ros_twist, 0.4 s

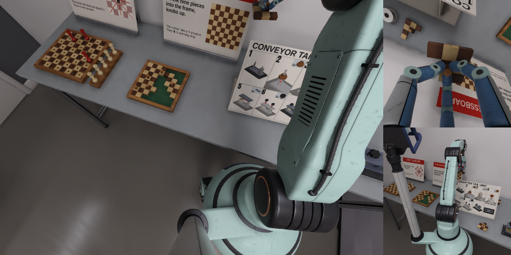R 586 -101 332, 0 0 -100, 49 87 0, 9, tips 0 -12 146, 11 6 147, -12 7 146. Base. Head -5 69. Camera 23 205 695, 36 -3 -93, -9 -100 0

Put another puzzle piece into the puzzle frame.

twist: {linear: {x: -0.042, y: 0.209, z: -0.008}, angular: {x: 0.00, y: -0.01, z: -0.16}}
gripper: {position: 0.000}
thumb: {thumb_x: 0.000, thumb_y: 0.000, thumb_z: 0.000}
index: {index_x: 0.000, index_y: 0.000, index_z: 0.000}
middle: {middle_x: 0.000, middle_y: 0.000, middle_z: 0.000}
cmd_vel: {linear: {x: 0.000, y: 0.000}, angular: {z: 0.000}}
head: {pan: 0.00, tilt: 0.00}
